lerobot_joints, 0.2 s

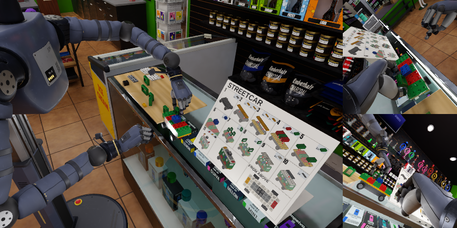R joints 0 36 -52 114 -91 -32 112, 456 -48 73, 78 37 -50, 45 22 86, 0, tips 21 44 80, 18 47 124, 6 43 74, -10 40 66, -22 39 60. L joints 77 41 -93 89 96 -44 -24, 563 110 85, -2 -1 -100, -41 91 0, 25, tips 15 -19 124, 15 -74 125, 6 -44 68, -10 -41 61, -22 -40 55. Torso joints 864. Base. Camera 511 -748 674, 2 82 -58, 100 -3 0
{"right_j1.pos": -0.2, "right_j2.pos": 35.6, "right_j3.pos": -51.8, "right_j4.pos": 113.5, "right_j5.pos": -91.0, "right_j6.pos": -32.3, "right_j7.pos": 111.6, "right_grip.pos": 0, "right_thumb_x.pos": 20.9, "right_thumb_y.pos": 43.8, "right_thumb_z.pos": 80.3, "right_index_x.pos": 17.6, "right_index_y.pos": 47.3, "right_index_z.pos": 124.4, "right_middle_x.pos": 5.7, "right_middle_y.pos": 43.2, "right_middle_z.pos": 74.5, "right_ring_x.pos": -10.2, "right_ring_y.pos": 40.0, "right_ring_z.pos": 65.9, "right_little_x.pos": -22.4, "right_little_y.pos": 39.1, "right_little_z.pos": 59.8, "left_j1.pos": 76.7, "left_j2.pos": 41.4, "left_j3.pos": -92.9, "left_j4.pos": 89.2, "left_j5.pos": 95.6, "left_j6.pos": -43.7, "left_j7.pos": -24.2, "left_grip.pos": 26, "left_thumb_x.pos": 15.0, "left_thumb_y.pos": -19.0, "left_thumb_z.pos": 124.2, "left_index_x.pos": 14.9, "left_index_y.pos": -74.0, "left_index_z.pos": 125.5, "left_middle_x.pos": 6.2, "left_middle_y.pos": -43.7, "left_middle_z.pos": 68.2, "left_ring_x.pos": -10.3, "left_ring_y.pos": -41.0, "left_ring_z.pos": 60.6, "left_little_x.pos": -21.7, "left_little_y.pos": -40.2, "left_little_z.pos": 54.6, "t1.pos": 864.5, "forward.pos": 0.0, "left.pos": 0.0, "turn_left.pos": 0.0}

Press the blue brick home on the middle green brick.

{"right_j1.pos": -0.1, "right_j2.pos": 35.5, "right_j3.pos": -51.8, "right_j4.pos": 113.5, "right_j5.pos": -91.1, "right_j6.pos": -32.3, "right_j7.pos": 111.6, "right_grip.pos": 0, "right_thumb_x.pos": 21.1, "right_thumb_y.pos": 44.7, "right_thumb_z.pos": 79.9, "right_index_x.pos": 17.1, "right_index_y.pos": 47.3, "right_index_z.pos": 124.3, "right_middle_x.pos": 5.7, "right_middle_y.pos": 43.2, "right_middle_z.pos": 74.4, "right_ring_x.pos": -10.2, "right_ring_y.pos": 40.1, "right_ring_z.pos": 65.6, "right_little_x.pos": -22.3, "right_little_y.pos": 39.1, "right_little_z.pos": 59.8, "left_j1.pos": 76.7, "left_j2.pos": 41.4, "left_j3.pos": -92.9, "left_j4.pos": 89.2, "left_j5.pos": 95.6, "left_j6.pos": -43.7, "left_j7.pos": -24.2, "left_grip.pos": 26, "left_thumb_x.pos": 15.0, "left_thumb_y.pos": -19.2, "left_thumb_z.pos": 124.2, "left_index_x.pos": 14.9, "left_index_y.pos": -74.2, "left_index_z.pos": 125.4, "left_middle_x.pos": 6.2, "left_middle_y.pos": -43.7, "left_middle_z.pos": 74.2, "left_ring_x.pos": -10.4, "left_ring_y.pos": -40.1, "left_ring_z.pos": 63.8, "left_little_x.pos": -21.7, "left_little_y.pos": -39.5, "left_little_z.pos": 56.9, "t1.pos": 864.5, "forward.pos": 0.1, "left.pos": 0.0, "turn_left.pos": 0.0}
